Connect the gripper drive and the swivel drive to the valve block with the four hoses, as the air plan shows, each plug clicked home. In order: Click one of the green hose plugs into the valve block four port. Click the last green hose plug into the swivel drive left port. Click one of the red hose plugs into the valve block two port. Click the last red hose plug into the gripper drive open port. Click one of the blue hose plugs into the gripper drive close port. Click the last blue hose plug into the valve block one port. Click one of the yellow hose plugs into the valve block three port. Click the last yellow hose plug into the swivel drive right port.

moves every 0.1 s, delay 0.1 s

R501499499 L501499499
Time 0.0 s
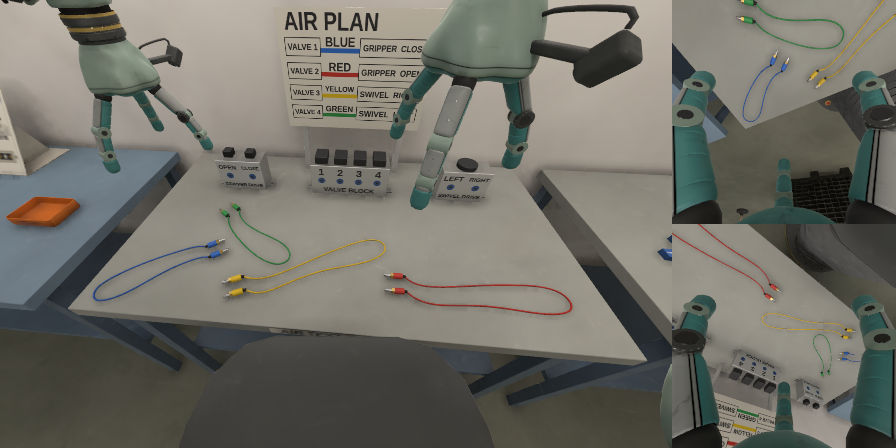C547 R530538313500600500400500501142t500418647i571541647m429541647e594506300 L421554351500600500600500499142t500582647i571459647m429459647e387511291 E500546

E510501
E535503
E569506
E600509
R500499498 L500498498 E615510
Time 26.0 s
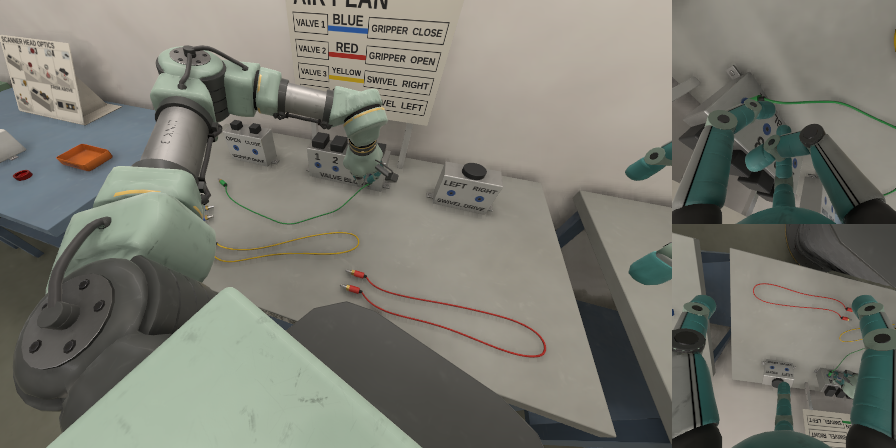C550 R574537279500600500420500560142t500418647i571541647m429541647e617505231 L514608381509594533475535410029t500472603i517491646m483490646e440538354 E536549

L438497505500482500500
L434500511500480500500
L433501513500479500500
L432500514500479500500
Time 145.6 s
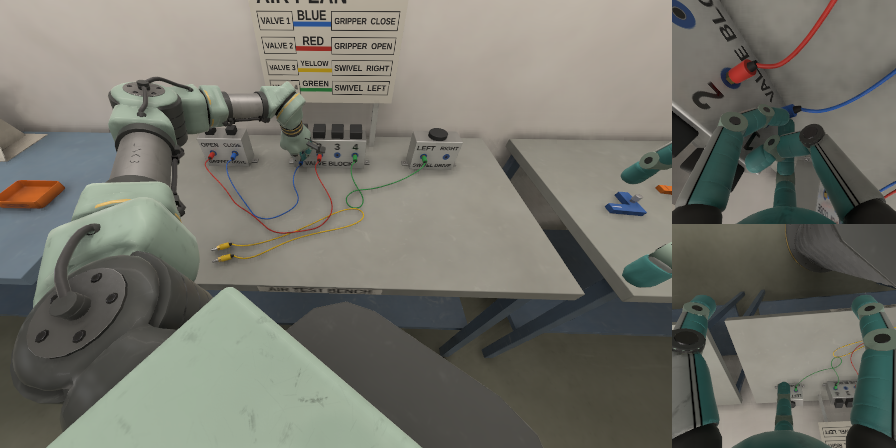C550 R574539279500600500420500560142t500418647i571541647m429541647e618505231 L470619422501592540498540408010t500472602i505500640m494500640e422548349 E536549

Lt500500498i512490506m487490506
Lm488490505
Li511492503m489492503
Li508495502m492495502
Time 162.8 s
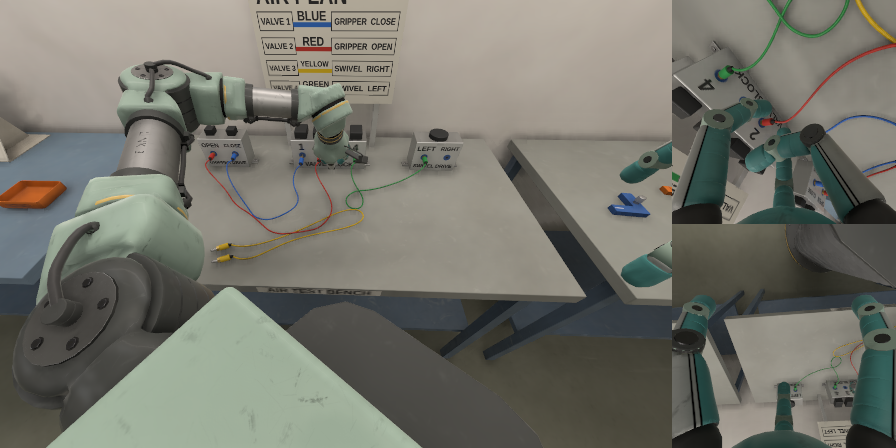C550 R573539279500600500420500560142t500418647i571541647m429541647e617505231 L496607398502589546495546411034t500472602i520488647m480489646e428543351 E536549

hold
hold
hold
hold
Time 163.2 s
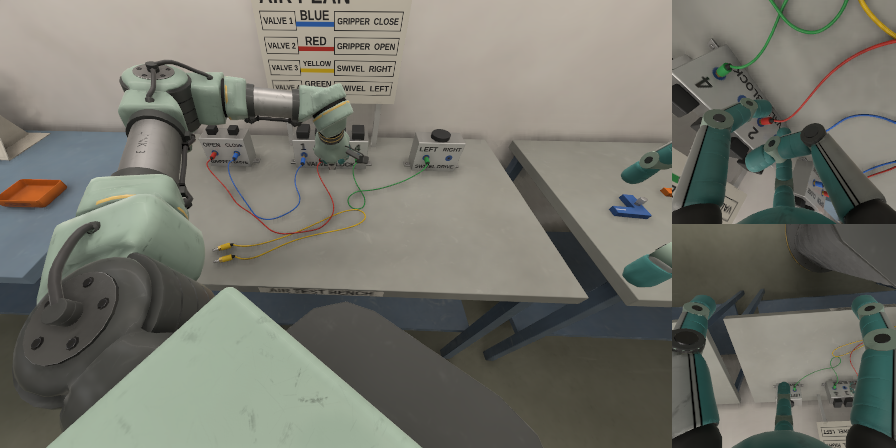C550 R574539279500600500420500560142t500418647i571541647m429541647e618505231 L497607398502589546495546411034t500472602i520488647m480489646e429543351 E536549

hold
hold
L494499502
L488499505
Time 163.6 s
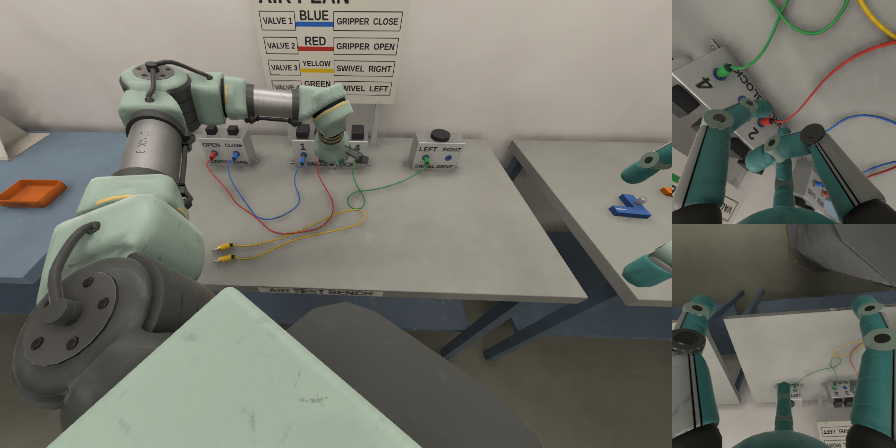C550 R574539279500600500420500560142t500418647i571541647m429541647e618505231 L497607398502589546495546411034t500472602i520488647m480489646e429543351 E536549

L477500512
L466501517
L454502524500501500500
L447504528
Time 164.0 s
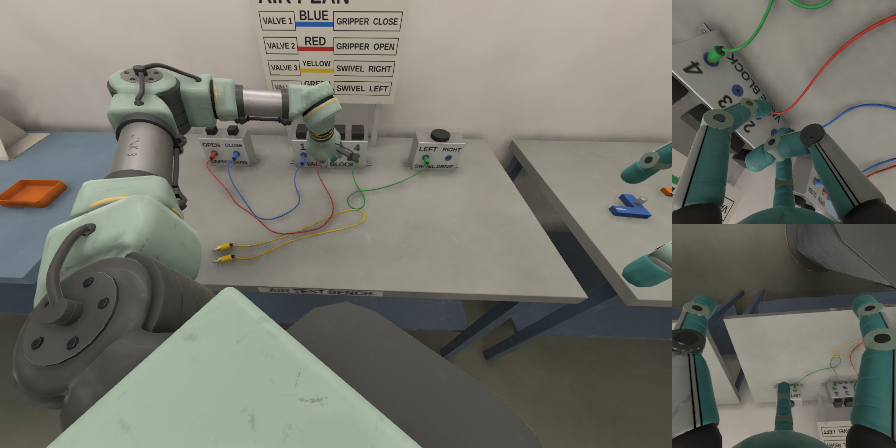C550 R574539279500600500420500560142t500418647i571541647m429541647e618505231 L488608403502589546495546411034t500472602i520488647m480489646e422544349 E536549

L449506531501501500500
L456509530
L469511527
L480512523
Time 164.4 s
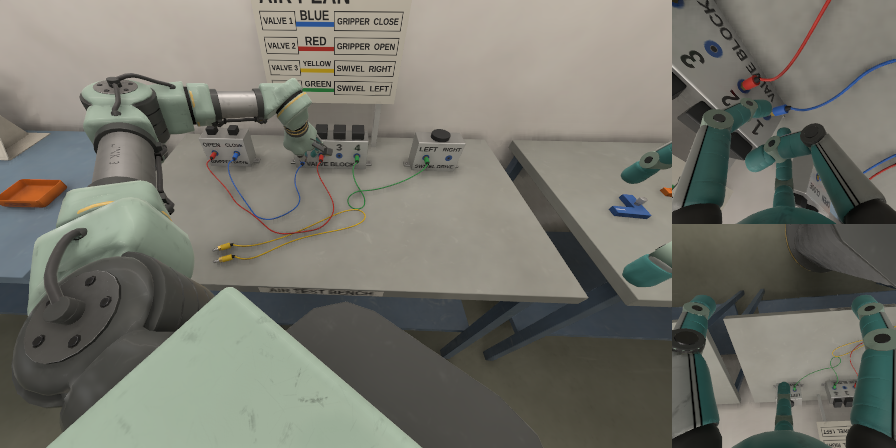C550 R574538279500600500420500560142t500418647i571541647m429541647e618505231 L474611413503589546494546412034t500472602i520488647m480489646e415547345 E536549

L490511517
L496508511
L499504506
R500499498
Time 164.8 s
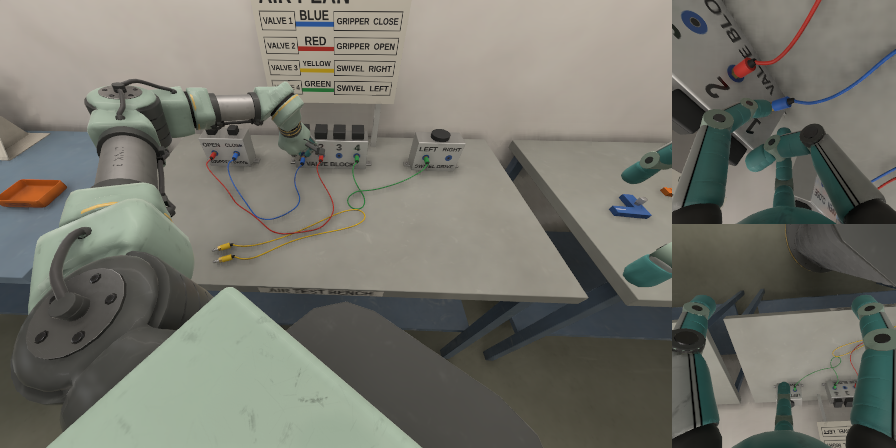C550 R574539279500600500420500560142t500418647i571541647m429541647e618505231 L471615418503589546494546412034t500472602i520488647m480489646e416549346 E536549

hold
hold
hold
hold
L500501498
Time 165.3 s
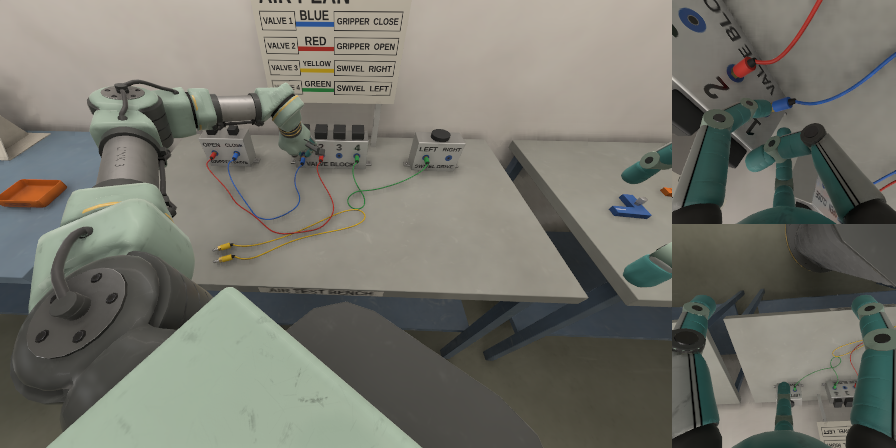C550 R574539279500600500420500560142t500418647i571541647m429541647e618505231 L471615418503588547494547412034t500472602i520488647m480489646e416549346 E536549

L500503498
L500507498
L500509498
L500511498500501500500
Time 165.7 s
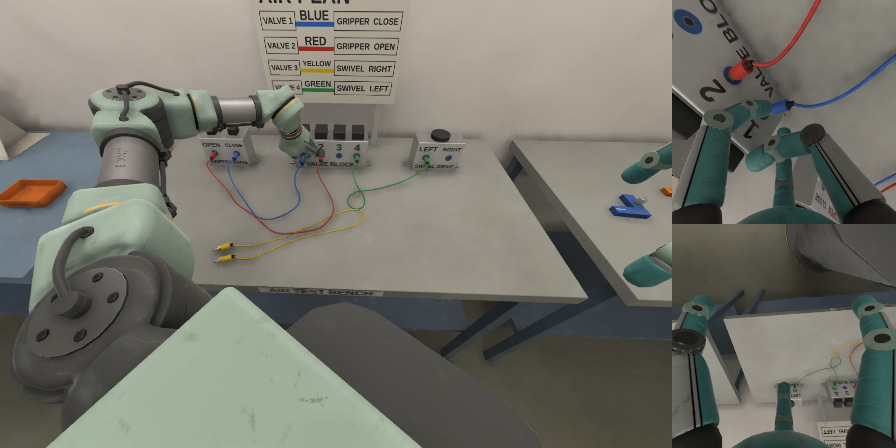C550 R574539279500600500420500560142t500418647i571541647m429541647e618505231 L471617418503588547494547412034t500472602i520488647m480489646e416550346 E536549

L500512498
L501510498
L501508498
hold
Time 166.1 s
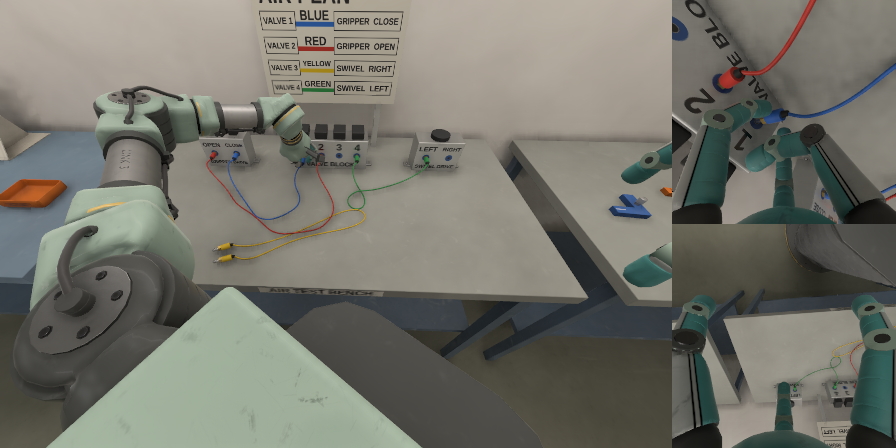C550 R574539279500600500420500560142t500418647i571541647m429541647e618505231 L471621418503589546493546412034t500472602i520488647m480489646e416551346 E536549

L500501499
hold
hold
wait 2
Li490506499m510505500
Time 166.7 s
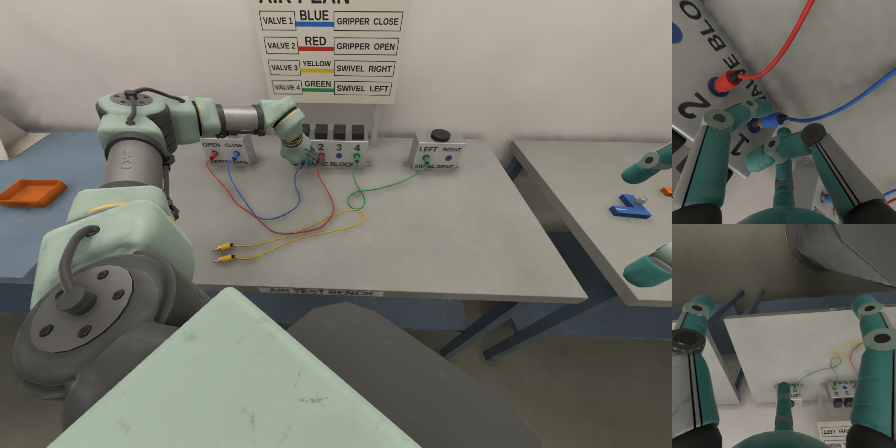C550 R574539279500600500420500560142t500418647i571541647m429541647e618505231 L471622418503589546493546412034t500472602i520488647m480489646e417551346 E536549

Li484510491m516509491
Li484510491m516509491
Li484509490m516509490
Li485508488m514508488
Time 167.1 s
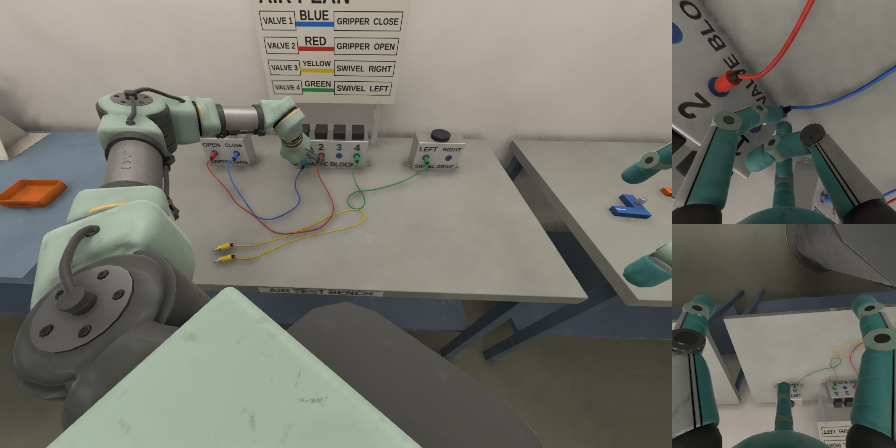C550 R574539279500600500420500560142t500418647i571541647m429541647e618505231 L471622418503589546493546412012t500472602i506498640m494497640e417551346 E536549

Li485507488m515507488
Li484505488m515506488
Lt500500499i484504488m516504488
Li484503488m516503488
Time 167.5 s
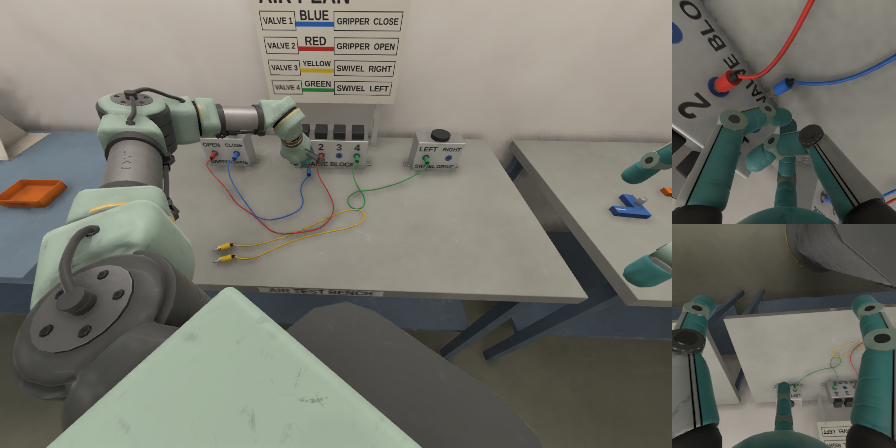C550 R574539279500600500420500560142t500418647i571541647m429541647e618505231 L471622418503589546493546412011t500472601i505504637m495504636e417551346 E536549

Li483503488m516503488
Lt500500501i483502488m516503488
hold
Li483502488m516502488
hold
Lt500500498i512485509m489487509
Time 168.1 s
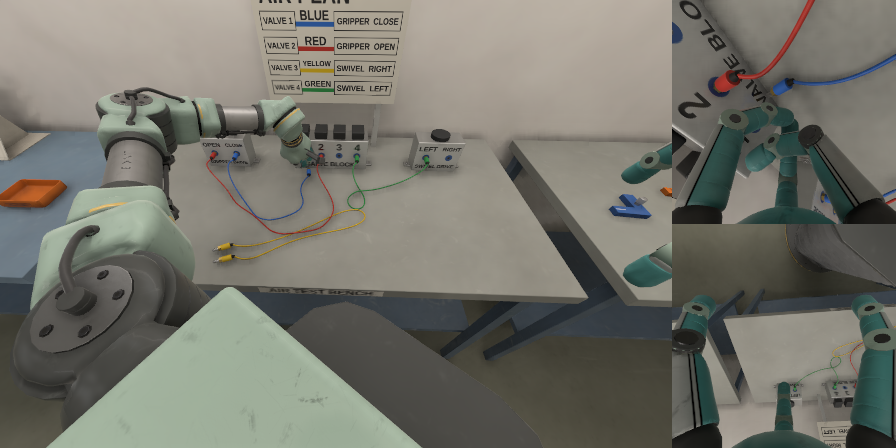C550 R574539279500600500420500560142t500418647i571541647m429541647e618505231 L471622418503589546493546412012t500472602i505505636m495504635e417551346 E536549

Lm488486509
Li514486508m487487508
Li509494504m491493505
Li504497502
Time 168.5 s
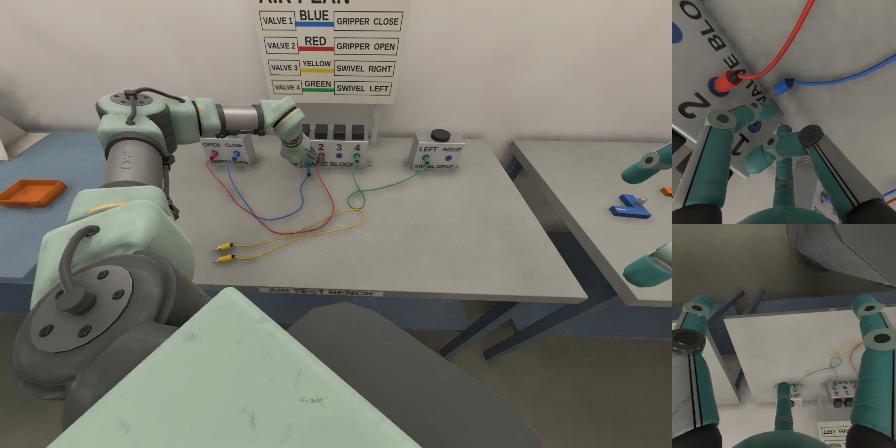C550 R574539279500600500420500560142t500418647i571541647m429541647e618505231 L471622418503589546493546412030t500472600i518490645m482490645e417551346 E536549

Lt500500501
hold
Lt500500502
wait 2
L502501497502502499500
L505504495504505499500
L508510493507509499500
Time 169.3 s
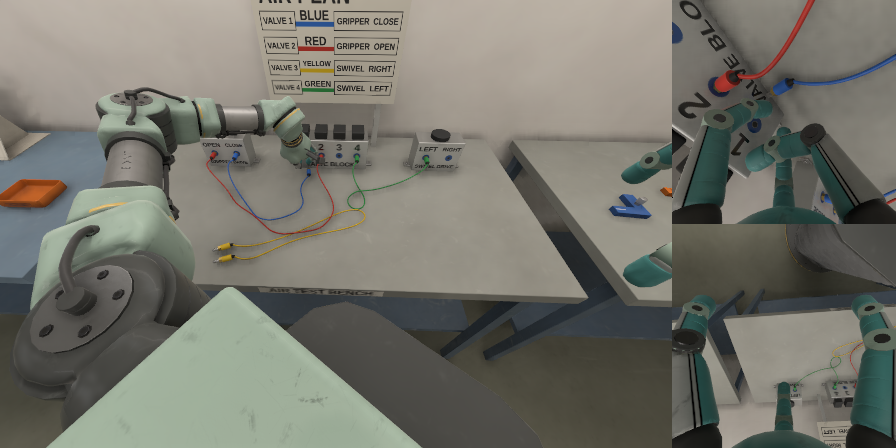C550 R574539279500600500420500560142t500418647i571541647m429541647e618505231 L471622418504588547493547412033t500472603i519489646m480489647e416552346 E536549

L510513492509511499500
L509515494508510499500
L507515497506507499500
L504514501503504499500
